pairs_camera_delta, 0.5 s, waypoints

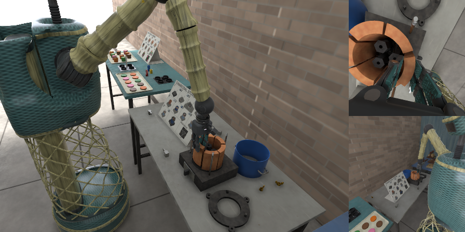R 124 146 1065, -3 84 54, -89 23 -40, 27. Base. Camera 892, 3 -84 -54

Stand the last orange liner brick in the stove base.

position x=-1 y=+11 z=+7 rotation rx=+0.1 ry=-0.2 rz=+0.0 grip=-13 | base forward=+0 left=+0 turn_left=+0.0
